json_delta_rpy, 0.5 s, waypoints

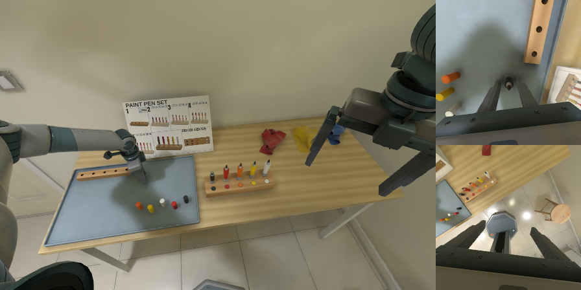R 394 -199 488, -1 0 -100, -34 -94 0, 128. L 554 461 26, 0 0 -100, 82 57 0, 44. Base. Camera 133 16 815, 65 12 -75, 19 -98 0

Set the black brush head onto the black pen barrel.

{"left": {"position": {"x": -0.7, "y": 2.2, "z": 0.8}, "rotation": {"roll": 0.1, "pitch": 0.1, "yaw": 0.0}, "grip": 0.00}}
